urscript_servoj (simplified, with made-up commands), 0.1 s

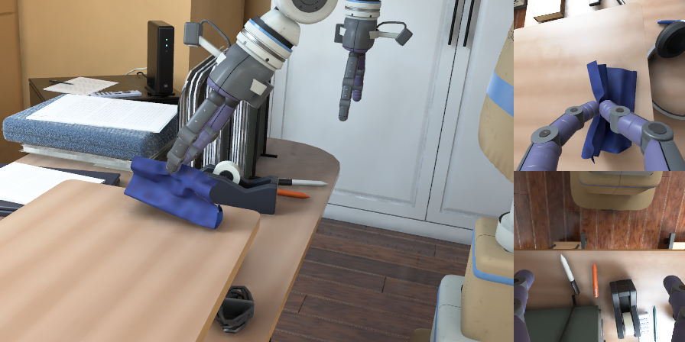R joints 121 4 -105 104 -70 25 101, 338 -71 951, 0 0 -100, 0 100 0, 126, tips 0 -74 146, 0 74 147. L joints 129 46 -125 119 -74 -15 -114, 466 385 968, 49 23 -84, 4 -97 -24, 0, tips 0 8 147, 0 -7 148. Torso joints 451. Camera 192 1032 1222, 25 -90 -35, -95 -29 7
right: servoj([2.1155, 0.0643, -1.8322, 1.8103, -1.2268, 0.4403, 1.7559])
right: rq_move(0)
right: set_thumb([0.000, -0.074, 0.146])
right: set_index([0.000, 0.074, 0.147])
left: servoj([2.2530, 0.8089, -2.1794, 2.0688, -1.2895, -0.2538, -1.9871])
left: rq_move(255)
left: set_thumb([0.000, 0.008, 0.147])
left: set_index([0.000, -0.007, 0.148])
set_torso([0.451])

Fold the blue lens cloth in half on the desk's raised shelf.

left: servoj([2.3197, 0.8806, -2.1283, 2.0452, -1.2851, -0.1386, -2.0463])
left: set_thumb([0.000, 0.002, 0.145])
left: set_index([0.000, 0.002, 0.145])
